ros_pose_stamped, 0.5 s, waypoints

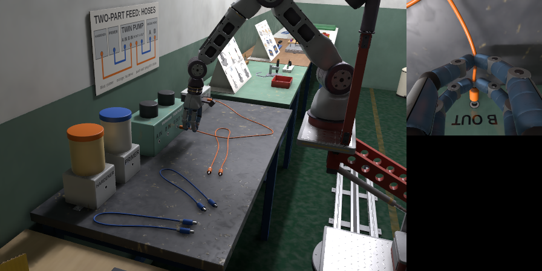R 801 203 56, 7 1 -100, -1 100 1, 0, tips 18 -6 147, 18 7 147, -18 9 147, -18 -10 147. Base. Camera 280 1584 654, 29 -87 -39, -94 -33 4
pose: {position: {x: 0.8009, y: 0.2028, z: 0.0561}, orientation: {x: -0.006, y: 0.999, z: 0.004, w: 0.034}}
gripper: {position: 0.0000}
thumb: {thumb_x: 0.0178, thumb_y: -0.0055, thumb_z: 0.1469}
index: {index_x: 0.0184, index_y: 0.0068, index_z: 0.1470}
middle: {middle_x: -0.0184, middle_y: 0.0086, middle_z: 0.1468}
ring: {ring_x: -0.0184, ring_y: -0.0096, ring_z: 0.1465}
base: {forward: 0.0000, left: 0.0000, turn_left: 0.000}

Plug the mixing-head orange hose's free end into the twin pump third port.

pose: {position: {x: 0.8069, y: 0.2025, z: 0.0570}, orientation: {x: -0.006, y: 0.999, z: 0.004, w: 0.035}}
thumb: {thumb_x: 0.0188, thumb_y: 0.0198, thumb_z: 0.1312}
index: {index_x: 0.0184, index_y: -0.0278, index_z: 0.1234}
middle: {middle_x: -0.0184, middle_y: -0.0257, middle_z: 0.1241}
ring: {ring_x: -0.0184, ring_y: 0.0241, ring_z: 0.1248}
base: {forward: 0.0000, left: 0.0001, turn_left: 0.000}
